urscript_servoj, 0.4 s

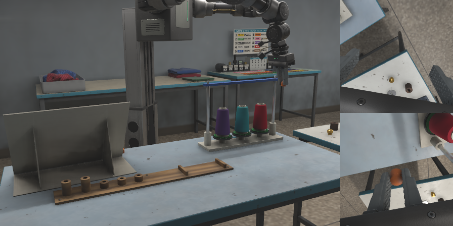R joints 93 17 -115 78 -56 4 109, 624 -144 302, 14 13 -98, -68 73 0, 18. L joints 90 30 -102 84 -78 1 144, 573 263 323, 0 0 -100, 0 100 0, 110. Torso joints 938. Camera 649 -1589 485, -34 91 -22, 94 35 -2
servoj([1.6178, 0.3054, -2.0035, 1.3638, -0.9817, 0.0647, 1.9109]) # right
rq_move(212) # right
servoj([1.5690, 0.5317, -1.7801, 1.4652, -1.3626, 0.0211, 2.5069]) # left
rq_move(0) # left
set_torso([0.938])

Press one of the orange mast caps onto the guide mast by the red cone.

servoj([1.6806, 0.1725, -1.9373, 1.3526, -1.0745, 0.0974, 2.0324]) # right
rq_move(255) # right
servoj([1.5675, 0.5317, -1.7806, 1.4642, -1.3609, 0.0202, 2.5060]) # left
set_torso([0.939])
